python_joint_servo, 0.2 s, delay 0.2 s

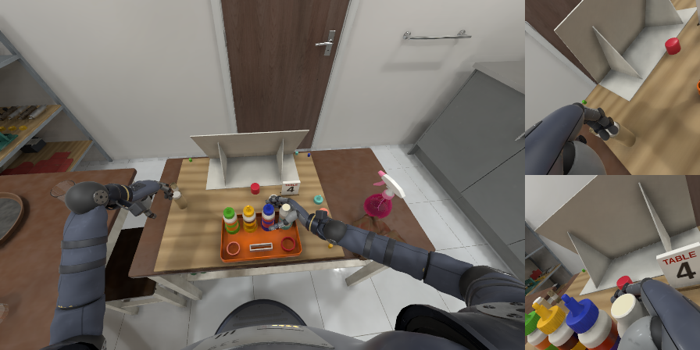R joints 16 48 -61 100 34 5 83, 449 -65 89, 2 93 -36, 100 -2 0, 87, tips 15 -6 124, 21 96 126, 4 96 126, -12 97 121, -28 97 106. L joints 5 22 10 116 -142 87 162, 479 298 151, 0 -1 -100, -92 39 0, 59, tips 15 -10 124, 24 -84 125, 6 -84 125, -10 -41 67, -22 -39 60. Torso joints 745. Base. Camera 126 -7 701, 63 -6 -77, -9 -100 0
right.servo_j([0.287, 0.830, -1.062, 1.742, 0.586, 0.083, 1.445])
right.gripper.move(0.087)
right.move_thumb(0.015, -0.006, 0.124)
right.move_index(0.021, 0.096, 0.126)
right.move_middle(0.004, 0.096, 0.126)
right.move_ring(-0.012, 0.097, 0.121)
right.move_little(-0.028, 0.097, 0.106)
left.servo_j([0.091, 0.392, 0.168, 2.017, -2.473, 1.523, 2.829])
left.gripper.move(0.059)
left.move_thumb(0.015, -0.010, 0.124)
left.move_index(0.024, -0.084, 0.125)
left.move_middle(0.006, -0.084, 0.125)
left.move_ring(-0.010, -0.041, 0.067)
left.move_little(-0.022, -0.039, 0.060)
torso.move(0.745)
base.move(0.000, 0.000, 0.000)

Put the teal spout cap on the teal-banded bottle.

right.servo_j([0.395, 1.016, -1.207, 1.735, 0.603, 0.245, 1.563])
right.gripper.move(0.086)
right.move_thumb(0.015, -0.004, 0.125)
right.move_index(0.021, 0.097, 0.126)
right.move_middle(0.004, 0.096, 0.125)
right.move_ring(-0.012, 0.098, 0.121)
left.servo_j([0.091, 0.393, 0.169, 2.016, -2.472, 1.522, 2.828])
left.move_little(-0.021, -0.039, 0.060)
